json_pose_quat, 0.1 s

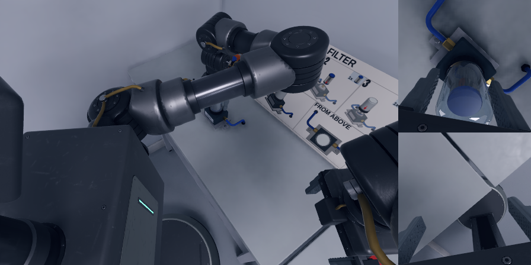R 455 43 1109, 0 0 -100, 0 -100 0, 110. L 299 506 932, 0 0 -100, 87 -50 0, 65. Base. Camera 248 -18 1524, -3 56 -83, 100 -4 -6
{"right": {"position": [0.455, 0.043, 1.109], "rotation": [0.000, 1.000, 0.000, 0.000], "gripper": 0.110}, "left": {"position": [0.299, 0.506, 0.932], "rotation": [0.000, 0.865, 0.502, 0.000], "gripper": 0.065}, "base": [0.000, 0.000, 0.000]}

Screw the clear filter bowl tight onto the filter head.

{"left": {"gripper": 0.025}}
